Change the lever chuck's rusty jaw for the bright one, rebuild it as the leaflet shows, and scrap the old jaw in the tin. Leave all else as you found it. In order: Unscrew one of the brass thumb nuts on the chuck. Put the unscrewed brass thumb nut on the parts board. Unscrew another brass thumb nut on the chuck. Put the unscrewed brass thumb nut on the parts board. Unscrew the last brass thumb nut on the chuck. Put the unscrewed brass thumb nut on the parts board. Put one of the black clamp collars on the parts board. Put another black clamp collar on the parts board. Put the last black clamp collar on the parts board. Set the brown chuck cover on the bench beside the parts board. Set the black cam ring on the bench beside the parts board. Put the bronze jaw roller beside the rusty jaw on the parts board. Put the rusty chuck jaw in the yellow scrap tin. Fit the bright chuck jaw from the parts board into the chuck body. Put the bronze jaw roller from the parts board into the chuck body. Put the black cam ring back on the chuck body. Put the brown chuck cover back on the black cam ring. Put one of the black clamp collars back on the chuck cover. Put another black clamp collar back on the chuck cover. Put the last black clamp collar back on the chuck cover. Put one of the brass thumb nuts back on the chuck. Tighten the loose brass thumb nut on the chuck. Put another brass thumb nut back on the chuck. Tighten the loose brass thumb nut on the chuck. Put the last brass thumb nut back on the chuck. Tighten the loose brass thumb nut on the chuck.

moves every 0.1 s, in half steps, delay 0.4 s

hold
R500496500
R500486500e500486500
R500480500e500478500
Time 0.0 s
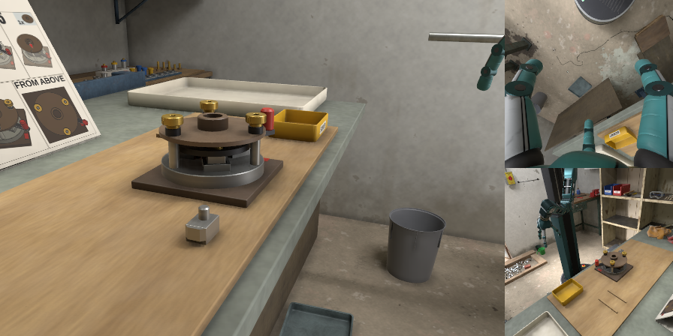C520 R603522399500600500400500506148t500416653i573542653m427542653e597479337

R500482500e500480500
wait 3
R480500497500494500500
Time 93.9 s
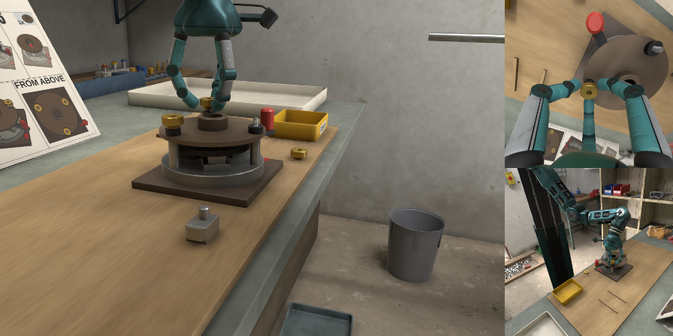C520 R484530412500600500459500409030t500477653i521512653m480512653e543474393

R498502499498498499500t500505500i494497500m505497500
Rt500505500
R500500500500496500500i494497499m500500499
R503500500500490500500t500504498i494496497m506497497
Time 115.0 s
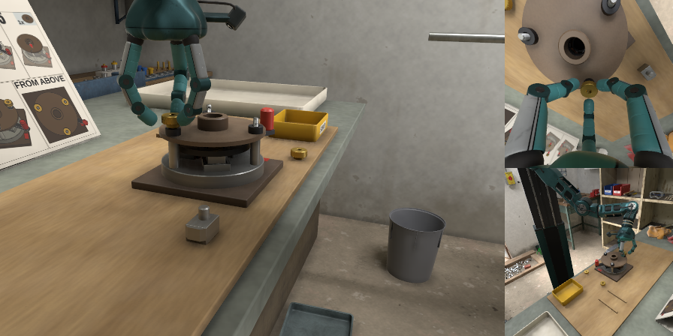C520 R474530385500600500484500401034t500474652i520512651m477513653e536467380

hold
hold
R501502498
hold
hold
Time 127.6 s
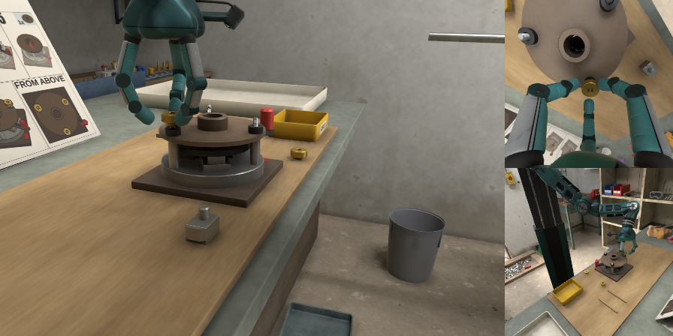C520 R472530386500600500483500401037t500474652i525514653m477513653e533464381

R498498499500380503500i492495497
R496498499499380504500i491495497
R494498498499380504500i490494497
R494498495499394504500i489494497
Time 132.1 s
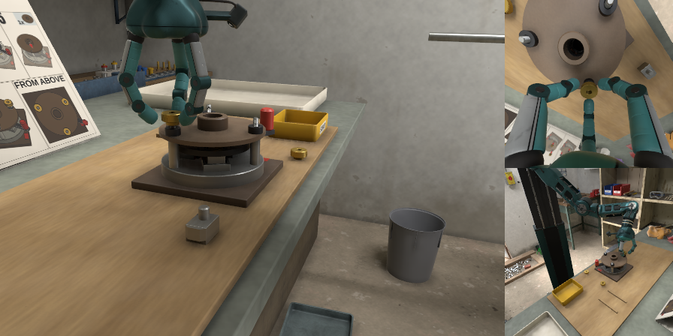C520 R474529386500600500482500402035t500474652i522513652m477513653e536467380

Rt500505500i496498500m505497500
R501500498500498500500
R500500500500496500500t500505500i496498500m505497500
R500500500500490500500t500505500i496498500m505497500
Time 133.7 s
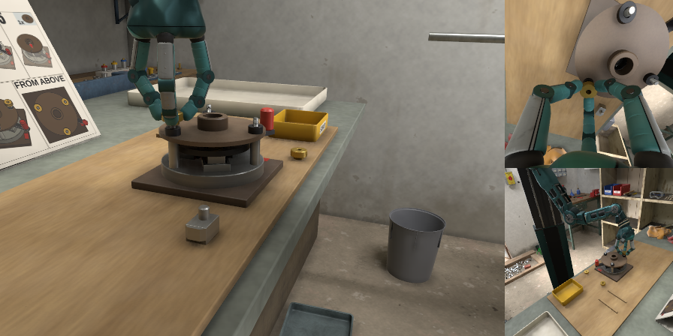C520 R474529385501600500597500477022t500480652i516510652m484509652e556482388

Rt500506498i494496497m506496497
R500500500500510500500t500499500i499500500m500500501
R500502500500540500500i501500500m499500500
R500502500498572499500t500498500i501501500m499501500
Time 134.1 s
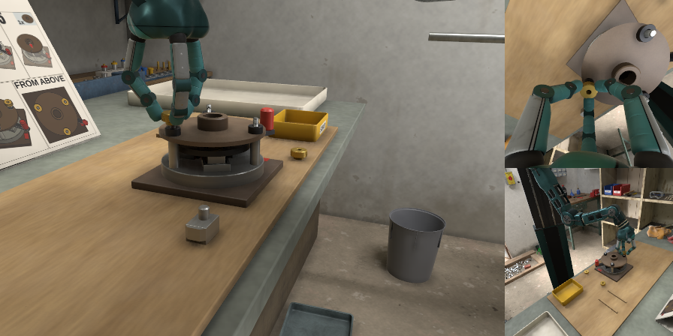C520 R474529385500600500600500490022t500480652i517510652m484509652e557482389

R500502500498600499500i502501499m498501499
R498502499501616498500i502501500
R498502499503622500500
R498500499503624500500
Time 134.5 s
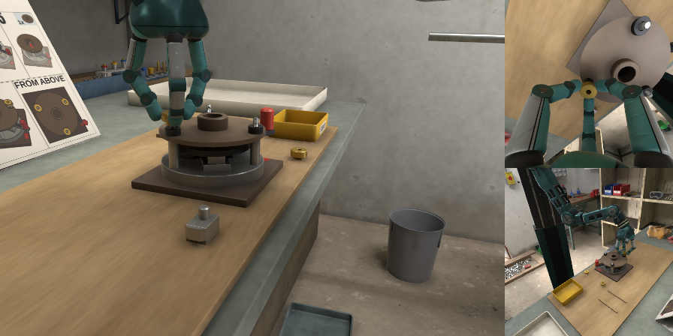C520 R475529385500600499594500465026t500478653i518510652m482510653e556482387

R498498499500624500500
R499496502500616500500
R500498503501576498500
R500498500501532498500m499500500
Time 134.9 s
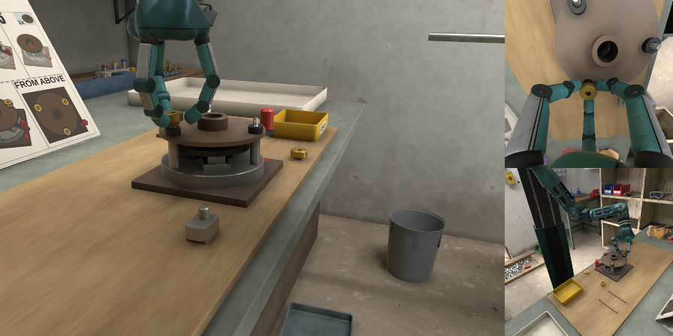C520 R475530385500600500537500407028t500477652i519511652m481511652e546475382

R500500500
hold
Rt500503500i498499501m501499501
R500500500500498500500t500505500i497498501m503498501
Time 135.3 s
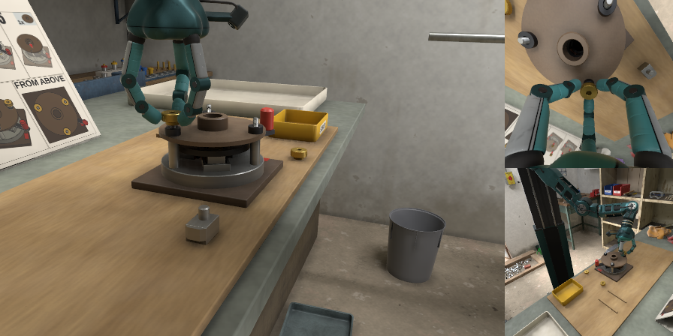C520 R475530385500600500482500402028t500477652i519511652m481511652e536467380

R500500500500496500500t500505500i496498500
Rt500500499i495497500m501500500
R503500500500490500500t500503499i496497498m504498498
R503500500500462500500t500507497i491495495m510494495
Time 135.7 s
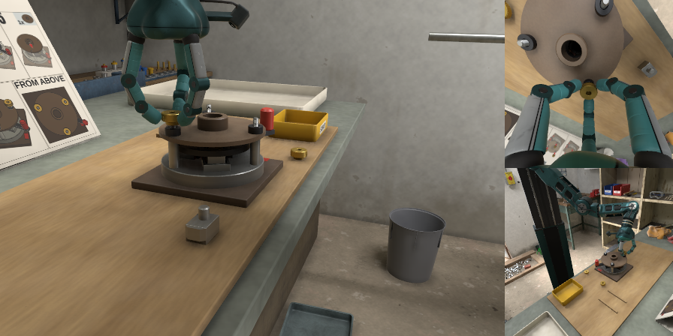C520 R475529385500600500482500402026t500479653i518511653m481511653e536467380

R500498500500430500500t500511496i488493493m513492493
R500496500498400499500t500511495m514492493
R503494500499384502500i488493493
R503494500499378502500t500511495i487492493m514492493
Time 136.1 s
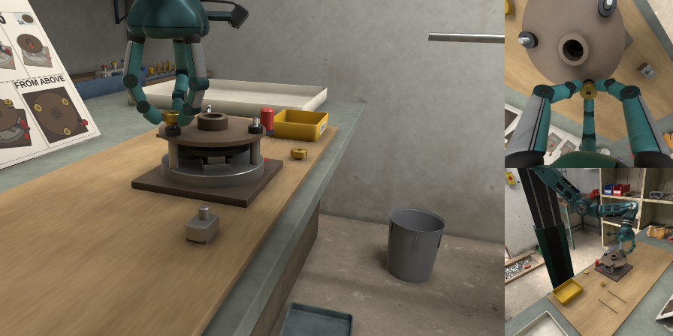C520 R475529385500600500493500400023t500480653i516509653m482511653e538469380

R501494498499376502500
R501494498499376502500i488493494m514491493
R501494498498382503500
R501494498499424504500
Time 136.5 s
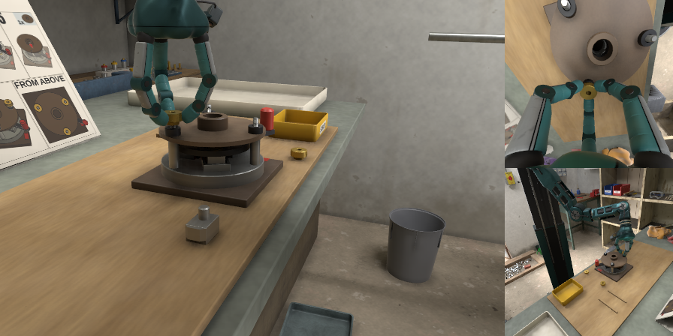C520 R475529386501600500564499423022t500481652i516509652m482510652e550479384

hold
R501494498499494502500
hold
R500500500498500499500
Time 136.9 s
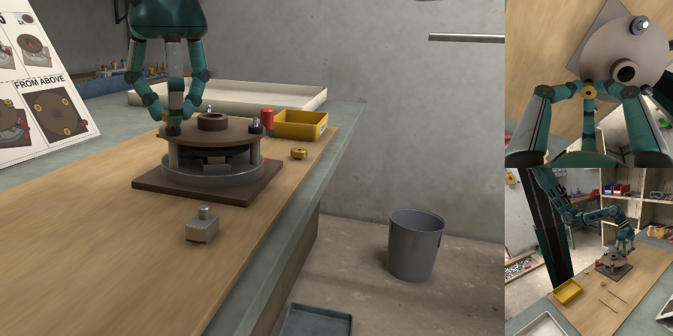C520 R474529386500600500599500488022t500481652i516509652m482510652e557482388

hold
R500490500m514491493
R502480497m514491493
R504474485500502500500m514491493
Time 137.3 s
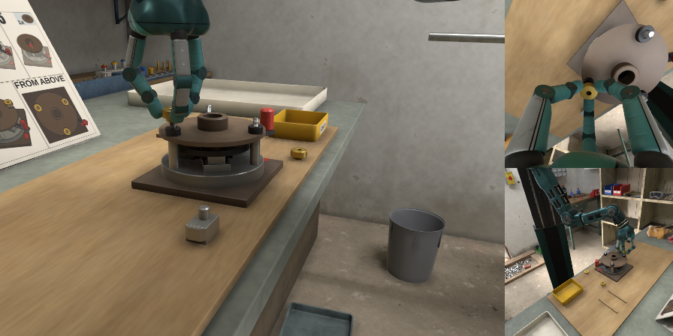C520 R474528385499600500600501491022t500481652i516509652m482510652e557482389

R505478471501506498500m514490493
R506482449500510500500m513490492
R509488432500512500500m514490492
R514492415500516500500m514490492
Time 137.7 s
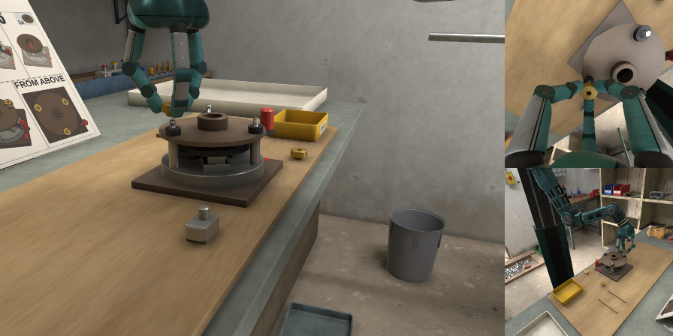C520 R475525385500600500600500490022t500481652i516509652m482510652e557482388

R515494404500518500500m513490493
R517498398500520500500m513490493
R517504398498520499500m513490493
R518514400498520499500m513490493
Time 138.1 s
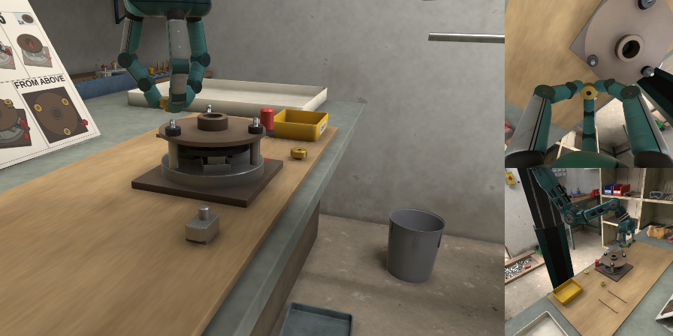C520 R477522369500600500598500480022t500481652i516509652m482510652e556482383

R518524406500520500500m513490493
R517540415500518500500m513490493
R513552427500518500500m513490493
R509564444500518500500m513490493
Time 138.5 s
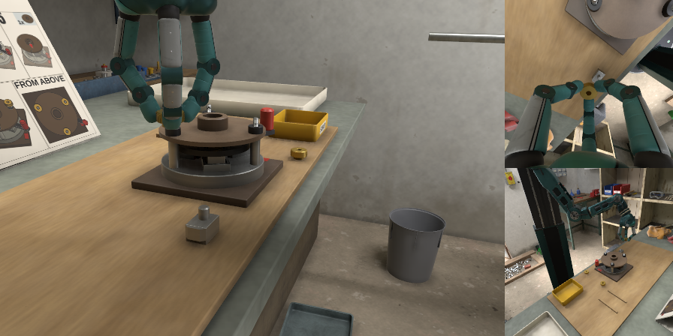C520 R480524351500600499595500468022t500481652i516509652m482510652e555479373

R506570462500516500500m513490493
R503570477498514499500m513490493
R500564487498512499500m513490493
R499554494499510502500m513490493
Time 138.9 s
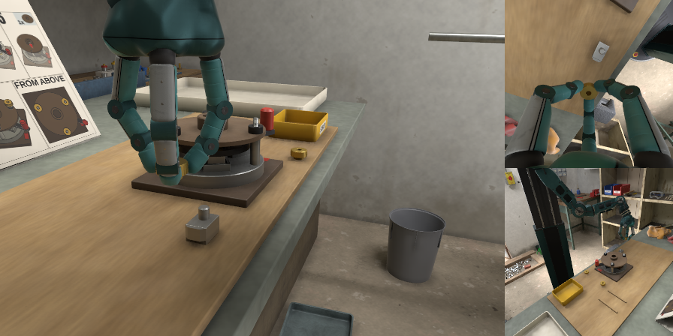C520 R483534336500600500590500456022t500481652i516509652m482510652e554476364

R501544498m513490493
R502530501m513489493
R502520501m513489493
R500510503m513489493
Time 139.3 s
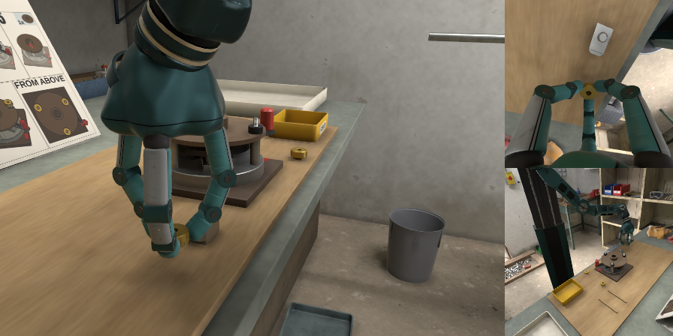C520 R483547332501600500585499448022t500481652i516509652m482510652e550471360

Rm513489492
Rm513489492
Rm513489492
Rt500508496i491494495m510492495
